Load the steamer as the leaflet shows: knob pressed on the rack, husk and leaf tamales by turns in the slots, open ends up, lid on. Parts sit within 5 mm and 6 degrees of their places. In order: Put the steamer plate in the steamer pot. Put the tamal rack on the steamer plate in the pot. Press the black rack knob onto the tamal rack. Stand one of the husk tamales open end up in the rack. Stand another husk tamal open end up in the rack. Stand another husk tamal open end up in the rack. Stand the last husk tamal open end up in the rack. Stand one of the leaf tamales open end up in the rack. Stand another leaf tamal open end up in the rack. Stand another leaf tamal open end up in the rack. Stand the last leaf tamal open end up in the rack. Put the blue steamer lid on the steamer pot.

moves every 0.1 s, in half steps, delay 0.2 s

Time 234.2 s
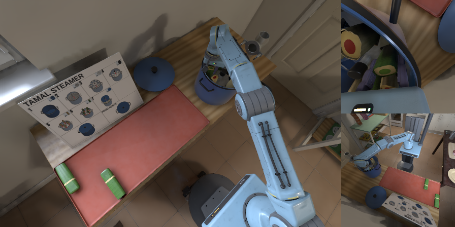C568 R558673380496599490403498523042e575613305

hold
R500500500500500500515
R500500500500500500507
hold
hold
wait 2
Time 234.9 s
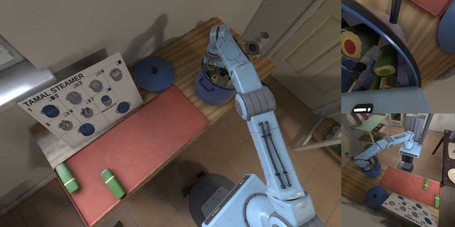C568 R558673380496599490403498523049e575613305

R499492502
R498482501
R498468499
R498454499
R500446500
R502450501
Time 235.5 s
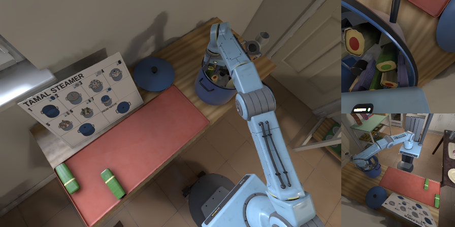C568 R558669380496599490403498523049e575612305

R500460500
R500476500
R500490500
R500498500
hold
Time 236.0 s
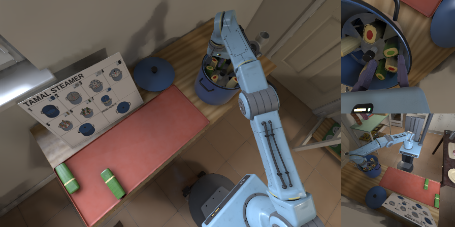C568 R558657380496599490403498524049e577611306

hold
R493496488502496499505
R487490473505492497513
R479482457509488496500
R479484450511486497500
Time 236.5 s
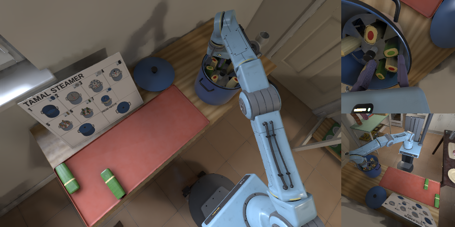C568 R556656377497600491402499520060e574604302

R476482443511484497500
R469480433513482497500
R462482423517478499500
R457486417519476499500
R457492417519476499500
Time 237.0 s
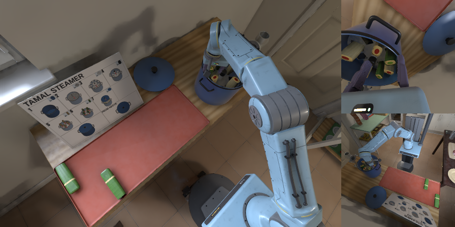C568 R550652363499600502400499506062e568584287

R456498419519474499500
R455504417520474502500
R454510419520474504500
R456516421520474504500
R452522420520474504500
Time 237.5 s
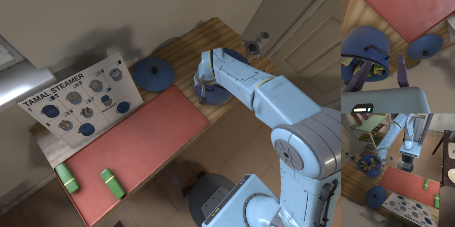C568 R538652340495598520402499482062e564564264

R452524420521474506500
R451526422521476508500
R451528424521478508500
R450528426518480509500
R450526426518480509500
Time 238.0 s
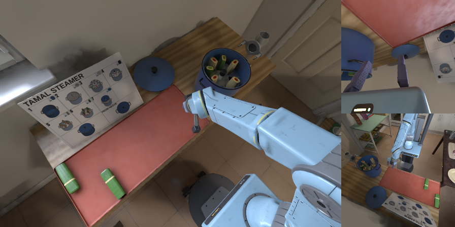C568 R525658319483592536409499459062e564556249

R448526425520482512500
R448528425520484512500
R450528426520486512500
R450526426519488514500
R448526427519490514500
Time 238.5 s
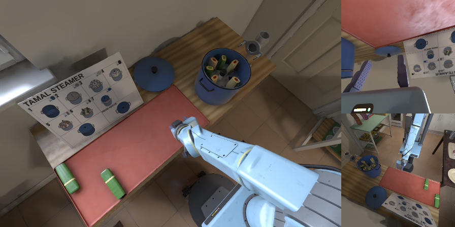C568 R510666296466580549418500443062e554557235

R448528427521490514500
R446528427520492516500e444534447
R446528427518494516500
R443528428518496516500
R440528427520496516500
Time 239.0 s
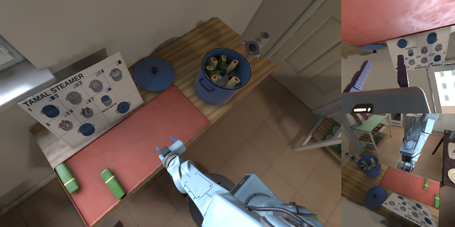C568 R497673278453567558422500437062e542563223

R439528429520498516500
R440528431518500516500
R439528431518500516500
R440526433518500516500
R440528433518500516500
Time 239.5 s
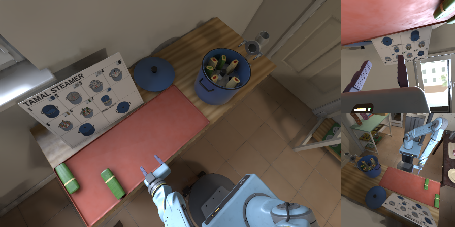C568 R481680259443548567424500435062e528578202

R438530433518500516500
R437532435518500516500
R439534437517500515500
R440534439517500513500
R440534441515500513500
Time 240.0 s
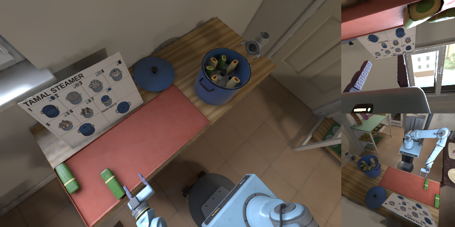C568 R463689239438525574424500436062e520604175

R451528453512500510500
R467520468509500507500
R484512483
hold
hold
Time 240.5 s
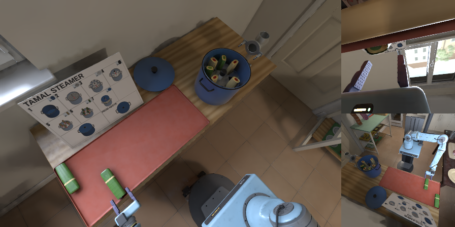C568 R452696228436513576423500436062e519618167

hold
hold
R497504503
R496510507
R495520511
R492528514500500500497
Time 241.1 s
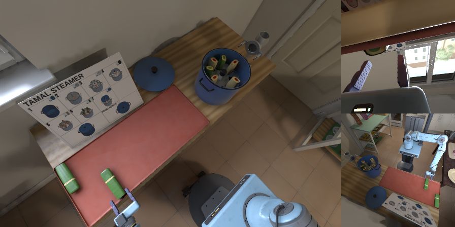C568 R451697229436513576423500436062e519620167

R491530516
R495530519500498500496
R498518516
R501512511500500500500
R501504504
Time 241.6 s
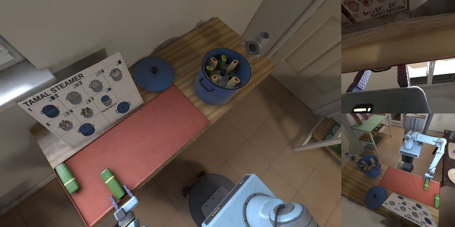C568 R450704233436513575424500435056e516627170

hold
hold
R500500500500500500460
R500500500500500500460
R500500500500500500460
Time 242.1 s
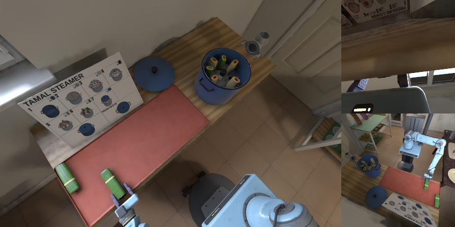C568 R450705234436513576424500435056e516628170

R500500500500500500460
R500500500500500500490
R500500500500500500490
R500500500500500500490
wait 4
R501494502495498496500
R503484505488494490500
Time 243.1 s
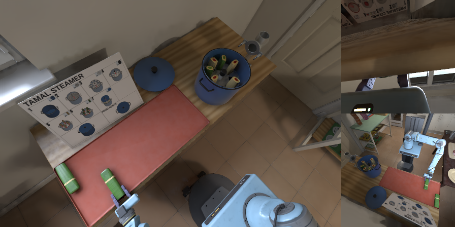C568 R450705234436513576424500435042e516628170

R505476512482490482500
R508470517479486478500
R509468519479480478500
R509470519479476479500
R509474521481476478500e509420588
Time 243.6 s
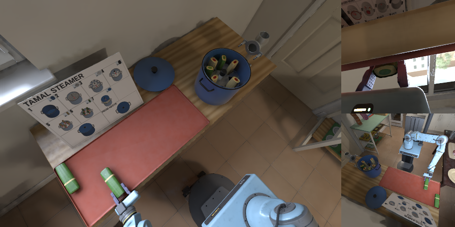C568 R451700236433529568429500430042e516614177

R506474523484474477500
R504476524486472477500
R502478523486472477500
R499478525486474477500
R497478524488474476500
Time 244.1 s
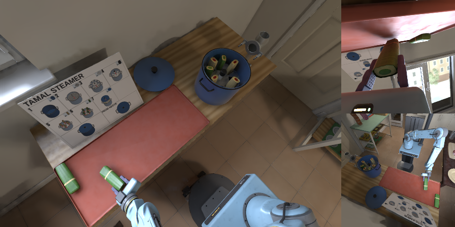C568 R453693242429556542449500414042e520589205

R492478521489474474500
R488478520489478472500
R482478518490484470500
R481476517490488468500
R489470518490492468500
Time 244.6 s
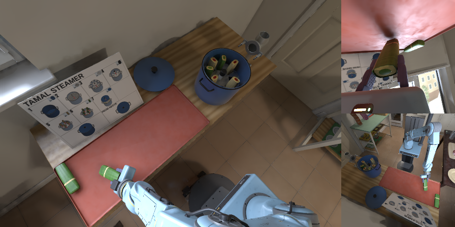C568 R452688247437575521468500405042e526581222

R502458521492496471500
R527446530494498476500
R553438540495500482500
R571444549496502486500
R579454551497502489500
